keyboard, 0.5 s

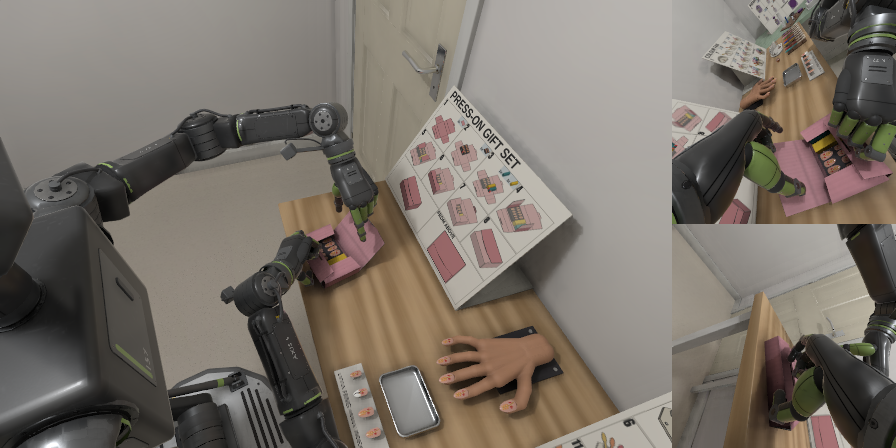R -66 721 485, 51 81 29, -7 -30 95, 29, tips 16 16 107, 16 78 107, 6 44 74, -10 40 66, -21 39 59. L 22 640 535, 3 100 -6, -49 6 87, 59, tips 15 4 125, 15 -97 126, 6 -44 74, -10 -40 66, -21 -40 59. Base. Camera 1548, -1 77 64, 100 2 0

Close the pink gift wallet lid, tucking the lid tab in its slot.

R> x1 L> d13 r8 w8 i2 j1
